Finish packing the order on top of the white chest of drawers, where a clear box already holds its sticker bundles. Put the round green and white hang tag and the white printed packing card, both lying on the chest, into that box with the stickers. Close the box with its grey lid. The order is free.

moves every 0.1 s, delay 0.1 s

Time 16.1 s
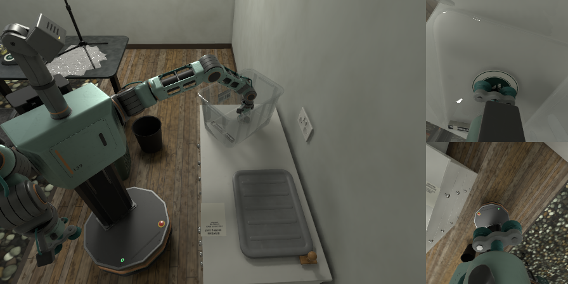C549 R417648302500600505438504422040e343580325 L552754507501600499564499423000e501646480

hold
hold
hold
L500500500500500500530
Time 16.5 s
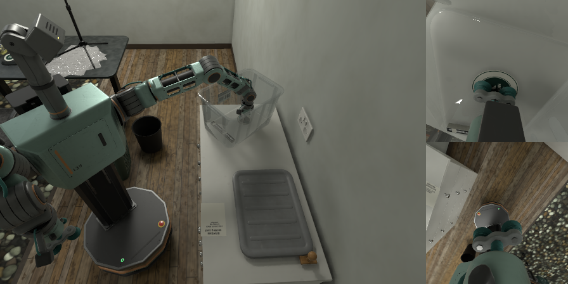C549 R416648302500600505438504422040e343580325 L552754507501600499564499423000e501646480

L500497500
L500488500
L499477500
L499467500
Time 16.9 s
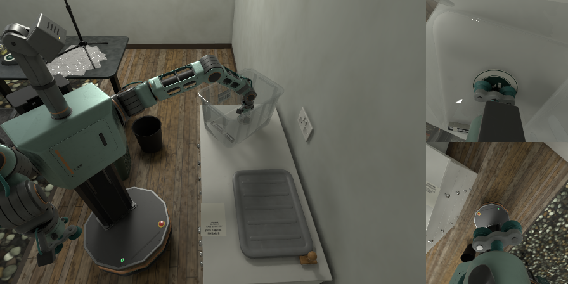C549 R417648302500600505438504422040e344580325 L552751507501600499564499423040e500642479

L499460500
L500454500
L500449500
L500446500
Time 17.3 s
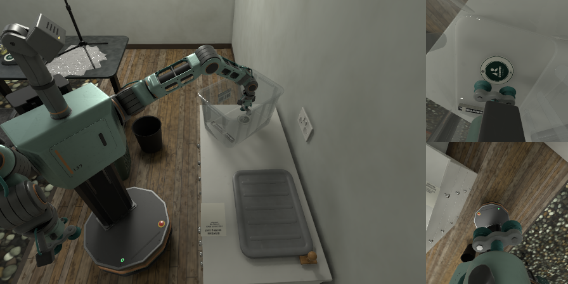C549 R417648302500600505438504422040e344580325 L551732507501600499564498423040e495628477

L500445500
L499446498
L498447494
L496449486500501501500
